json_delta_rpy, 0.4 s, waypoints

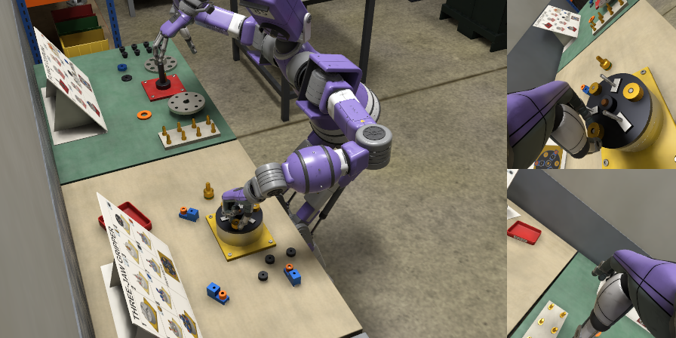R 422 -156 331, 0 0 -100, 100 0 0, 96, tips 15 -12 123, 21 106 124, 4 106 125, -13 107 122. L 471 399 92, 22 9 -97, -34 94 1, 10, tips 13 -29 124, 16 -64 125, 7 -44 67, -10 -40 59. Base. Camera 887 1447 1211, -32 -70 -64, -90 43 -2

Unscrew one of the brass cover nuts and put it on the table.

{"right": {"position": {"x": -0.1, "y": 0.2, "z": 0.1}, "rotation": {"roll": -0.1, "pitch": -0.1, "yaw": 0.0}}, "left": {"position": {"x": -0.3, "y": -1.0, "z": -0.6}, "rotation": {"roll": 0.0, "pitch": -0.2, "yaw": 41.8}, "grip": 0.00, "thumb": {"thumb_x": 4.1, "thumb_y": -20.5, "thumb_z": -6.8}, "index": {"index_x": 3.3, "index_y": 21.9, "index_z": -7.8}, "middle": {"middle_x": 0.0, "middle_y": 0.0, "middle_z": -3.6}, "ring": {"ring_x": 0.1, "ring_y": -0.9, "ring_z": -2.2}}, "base": {"forward": -0.1, "left": 0.1, "turn_left": 0.0}}
